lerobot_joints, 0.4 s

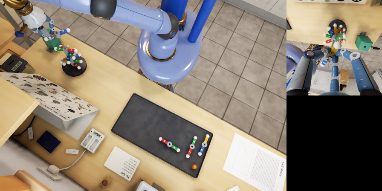R joints 44 49 -52 61 31 94 43, 240 -491 284, -11 17 -98, -65 -76 -5, 7, tips 0 -17 146, 7 6 144, -6 6 144. Torso joints 550. Base. Camera 677 28 961, -38 -5 -92, -28 96 6
{"j1.pos": 44.0, "j2.pos": 49.4, "j3.pos": -52.2, "j4.pos": 61.0, "j5.pos": 31.0, "j6.pos": 94.5, "j7.pos": 42.6, "grip.pos": 5, "thumb_x.pos": 0.0, "thumb_y.pos": -17.2, "thumb_z.pos": 146.3, "index_x.pos": 6.7, "index_y.pos": 6.5, "index_z.pos": 144.1, "middle_x.pos": -5.6, "middle_y.pos": 6.5, "middle_z.pos": 144.0, "t1.pos": 549.7, "forward.pos": 0.0, "left.pos": 0.0, "turn_left.pos": 0.0}

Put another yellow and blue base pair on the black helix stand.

{"j1.pos": 43.8, "j2.pos": 50.1, "j3.pos": -51.8, "j4.pos": 61.9, "j5.pos": 31.3, "j6.pos": 93.0, "j7.pos": 42.7, "grip.pos": 3, "thumb_x.pos": 0.0, "thumb_y.pos": 8.7, "thumb_z.pos": 130.4, "index_x.pos": 1.6, "index_y.pos": -8.6, "index_z.pos": 137.8, "middle_x.pos": 1.5, "middle_y.pos": -13.5, "middle_z.pos": 133.9, "t1.pos": 549.7, "forward.pos": 0.1, "left.pos": 0.1, "turn_left.pos": 0.0}
